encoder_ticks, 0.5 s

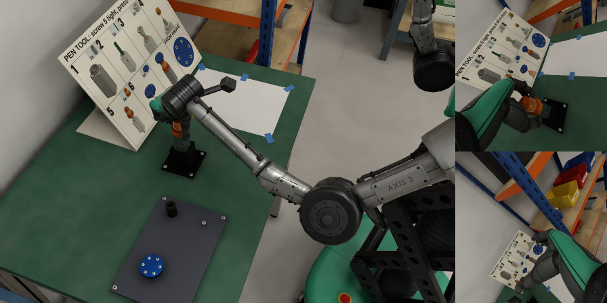R joints 31 -13 -18 130 -11 -94 92, 507 -30 448, 61 74 -29, 70 -67 -24, 96, tips 15 -12 123, 21 106 124, 4 106 125, -13 107 122, -28 104 102. L joints 36 36 -14 77 53 -72 -24, 587 321 133, -1 0 -100, -89 46 1, 45, tips 16 -16 125, 24 -77 125, 6 -77 125, -9 -41 59, -21 -40 53. Torso joints 345. Base. Camera 108 764 841, 38 -50 -78, -79 -61 0
2404,1897,1843,3523,1928,984,3100,96,15,-12,123,21,106,124,4,106,125,-13,107,122,-28,104,102,2461,2453,1885,2928,2656,1231,1776,45,16,-16,125,24,-77,125,6,-77,125,-9,-41,59,-21,-40,53,345,0,0,2048

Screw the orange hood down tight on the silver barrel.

2402,1897,1842,3523,1928,986,3100,96,15,-12,123,21,106,124,4,106,125,-13,107,122,-28,104,102,2437,2317,1859,3030,2071,1055,2598,48,15,-16,124,24,-77,125,6,-78,125,-10,-40,64,-21,-38,58,345,0,0,2048
